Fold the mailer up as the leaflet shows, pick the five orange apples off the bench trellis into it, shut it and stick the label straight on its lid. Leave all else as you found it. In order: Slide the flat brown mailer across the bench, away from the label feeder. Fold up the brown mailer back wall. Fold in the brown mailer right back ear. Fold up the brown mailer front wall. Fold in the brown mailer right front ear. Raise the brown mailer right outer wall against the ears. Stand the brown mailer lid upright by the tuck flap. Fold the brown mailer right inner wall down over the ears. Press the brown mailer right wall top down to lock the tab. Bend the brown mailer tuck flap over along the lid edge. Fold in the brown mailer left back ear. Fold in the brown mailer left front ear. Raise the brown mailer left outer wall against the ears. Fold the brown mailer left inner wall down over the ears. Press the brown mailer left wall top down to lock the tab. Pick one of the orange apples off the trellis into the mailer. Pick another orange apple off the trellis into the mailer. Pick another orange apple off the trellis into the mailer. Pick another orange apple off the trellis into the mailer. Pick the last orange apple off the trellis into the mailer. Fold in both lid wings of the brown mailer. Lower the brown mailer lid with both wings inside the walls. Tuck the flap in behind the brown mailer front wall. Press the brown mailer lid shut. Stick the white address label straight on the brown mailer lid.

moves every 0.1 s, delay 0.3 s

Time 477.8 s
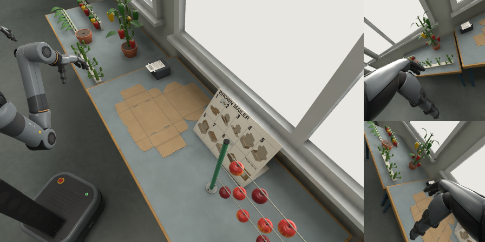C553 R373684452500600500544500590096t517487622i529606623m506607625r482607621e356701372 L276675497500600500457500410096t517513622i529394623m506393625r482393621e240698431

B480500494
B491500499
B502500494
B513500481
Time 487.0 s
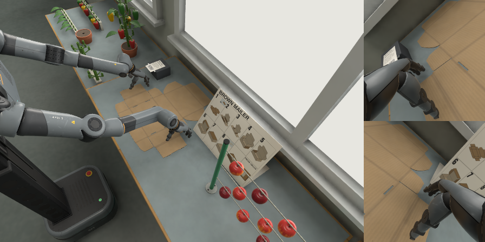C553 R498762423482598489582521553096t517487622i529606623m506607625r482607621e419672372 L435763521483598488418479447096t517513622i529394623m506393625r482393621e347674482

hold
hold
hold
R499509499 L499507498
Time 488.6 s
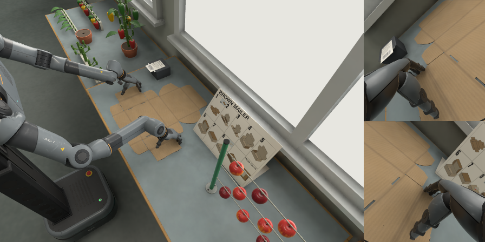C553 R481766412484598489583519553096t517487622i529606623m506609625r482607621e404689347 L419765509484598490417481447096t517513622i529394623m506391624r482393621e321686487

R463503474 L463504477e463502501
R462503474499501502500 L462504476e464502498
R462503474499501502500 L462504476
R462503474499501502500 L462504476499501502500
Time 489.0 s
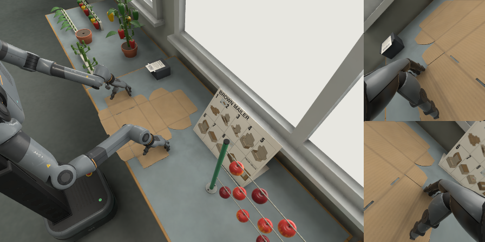C553 R465766402484598490583519552096t517487622i529606623m506607625r482607621e392693331 L404765500484598490417481448096t517513622i529394623m506393625r482393621e304689487

R467503477499501502500 L467505480
R474504482 L475506485
R483505488m500496501 L484506490
L491506495498500503500
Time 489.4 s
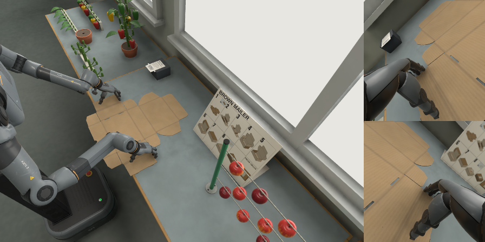C553 R449766392484598490584519552096t517487622i529606623m506607624r482607621e379692319 L389765490484598491416482449096t517513622i529394623m506393625r482393621e289689485

hold
Rm500494502
Rm500494502
R499500498 L499500500m500506502
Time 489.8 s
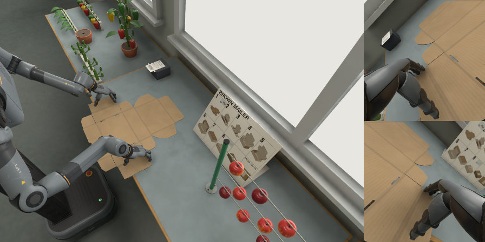C553 R446766389484598491584518551096t517487622i529606623m506609624r482607621e376692316 L386765488485598491416482449096t517513622i529393623m506392624r482393621e286689484

R503492500m500493502 L503490503
R510483502499498502500 L504484497
R516476504500493500500m500499500 L499485482500501500500m500499500
R521481502501485500500m500504499 L491491464500502499500m500496499
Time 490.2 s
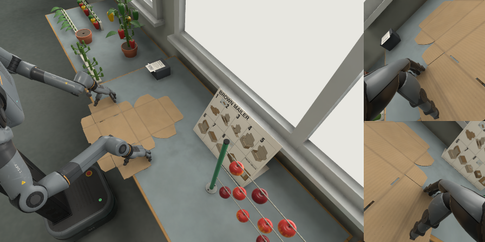C553 R446765389483598490584520551096t517487622i529606623m506604625r482607621e376692316 L386764488483598490416480449096t517513622i529394623m506396626r482393621e286689484

R528491499503475499500m500505499 L485495451500503499500e486504486
R533498497504468499500 L482498444501504499500m500497499e485505484
R535501496504465499500 L482500443501505499500
R536502495505464498500 L482500444500505499500
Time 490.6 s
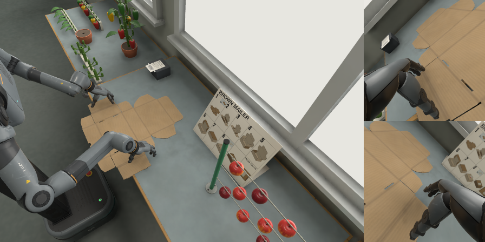C553 R455758390486598488570519569096t517487622i529606623m506605625r482607621e388686314 L383759475484598491415481451096t517513622i529394623m506394625r482393621e282690481

R536502495505464498500 L481500443500504499500
R535502495505464498500 L481500443500504499500
R535502495505464498500 L481500444500505499500
R531502497504467499500 L484500450500504498500e493503481
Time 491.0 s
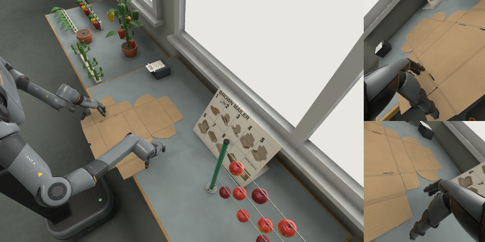C553 R471759388494599489524512596096t517487622i529606623m506607625r482607621e407676318 L376759450485599493411484457096t517513622i529394623m506393625r482393621e276693471

R526501498503473499500 L487500458500503499500e496502485
R517501499502482499500 L491500473500502500500e498502489
R507500499501492499500 L495500488500501500500
L498500497
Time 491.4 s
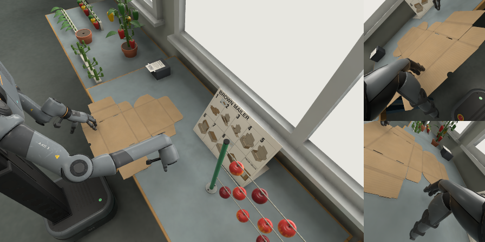C553 R485760386500600494476506597096t517487622i529606623m506607625r482607621e420672339 L369759428487599495409486462096t517513622i529394623m506393625r482393621e273695462

hold
hold
hold
Lt499506498i501490496m500490499r499490496
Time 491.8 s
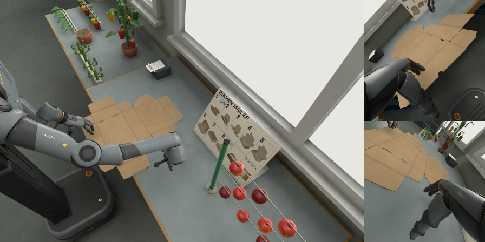C553 R487760386502600495469505595096t517487622i529606623m506607625r482607621e422670344 L367759424487599495408486463096t517513622i529394623m506393625r482393621e273695461

Lt498514494i501493497m500483495r498483493
Lt498516492i501493497m500483494r498484492
Li501493496m500483492r498484491
Li501493496m500484491r498485489
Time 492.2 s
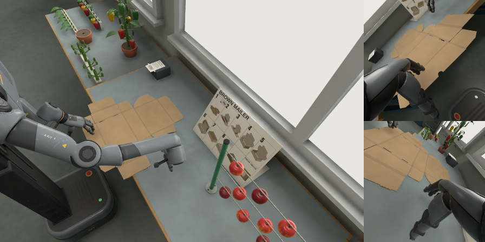C553 R487760386502600495470505595096t517487622i529606623m506607625r482607621e422670344 L368759425487599495408486463096t516518620i530388621m506384624r481384618e273695461

Li501493496m500485491r498486489
Li501493496m500489493r499487488
Li501493496m500492495
Li501493496m500494497r499495495
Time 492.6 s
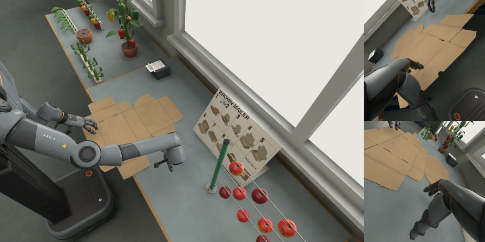C553 R487760386502600495470505595096t517487622i529606623m506607625r482607621e422670344 L368759425487599495408486463096t515529614i530384619m506364613r479365605e273695461

Li501494496m500495497
Li501494495m500495496
Li501494495m500495495
Ri501510496m500510498r499508497 Li501494495m500495496
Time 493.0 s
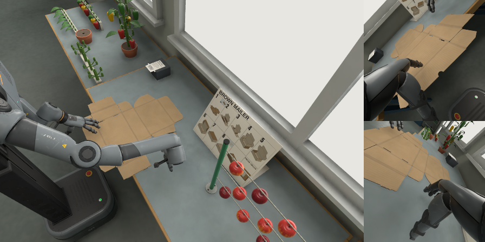C553 R487760386502600495470505595096t517487622i529606623m506607625r482607621e422670344 L368759425487599495408486463096t515530614i531376614m506354607r478356597e273695461

Ri501507497m500517495r498517493 Li501494495
Ri501507497m500517494r498516493 Li501494495m500498498
Ri501507496m500517492r498516491 Li501494495
Ri501507496m500516491r498515490 Li501494495
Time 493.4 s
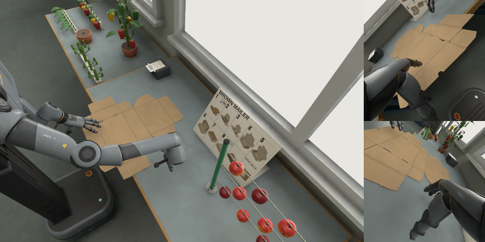C553 R487760386502600495470505595096t517487622i530612621m506616623r481614618e422670344 L368759425487599495408486463096t515530614i531373612m506348602r478356597e273695461

Ri501507496m500515491r498515489 Li501494495
Ri501507496m500511493r499514488 Li501494495
Ri501507496m500507496r499509491 Li501494494
Ri501507496m500505497 Li501495494
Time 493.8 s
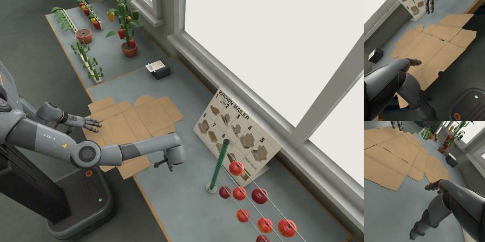C553 R487760386502600495470505595096t517487622i530616619m506636613r479635606e422670344 L368759425487599495408486463096t515530614i532367608m506347601r478356597e273695461

Ri501507495m500505497 Li501495494
Ri501506495m500505497 Li501495494
Ri501506495m500504497 Li501495494
Ri501506495m500504496 Li501495494
